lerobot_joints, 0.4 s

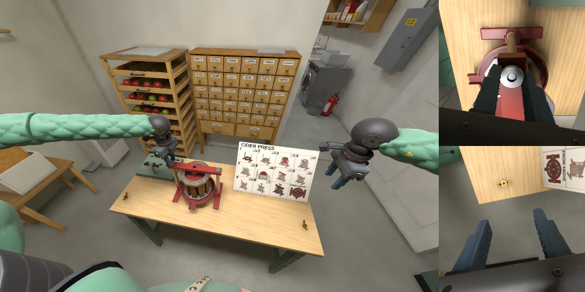R joints 79 75 -81 137 -93 91 -29, 523 -337 352, 0 0 -100, 100 0 0, 50. L joints 92 69 -106 128 81 -78 -45, 581 334 263, 0 0 -100, 97 -25 0, 25. Torso joints 834. Camera 144 14 800, 73 13 -67, 17 -99 0
{"right_j1.pos": 78.9, "right_j2.pos": 75.4, "right_j3.pos": -80.5, "right_j4.pos": 136.7, "right_j5.pos": -93.2, "right_j6.pos": 90.8, "right_j7.pos": -29.1, "right_grip.pos": 45, "left_j1.pos": 91.8, "left_j2.pos": 69.4, "left_j3.pos": -106.0, "left_j4.pos": 128.3, "left_j5.pos": 81.1, "left_j6.pos": -78.2, "left_j7.pos": -44.6, "left_grip.pos": 23, "t1.pos": 833.7}

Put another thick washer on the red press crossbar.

{"right_j1.pos": 78.9, "right_j2.pos": 75.4, "right_j3.pos": -80.5, "right_j4.pos": 136.7, "right_j5.pos": -93.2, "right_j6.pos": 90.8, "right_j7.pos": -29.1, "right_grip.pos": 45, "left_j1.pos": 90.8, "left_j2.pos": 69.3, "left_j3.pos": -106.3, "left_j4.pos": 127.9, "left_j5.pos": 80.1, "left_j6.pos": -77.4, "left_j7.pos": -44.5, "left_grip.pos": 0, "t1.pos": 833.6}
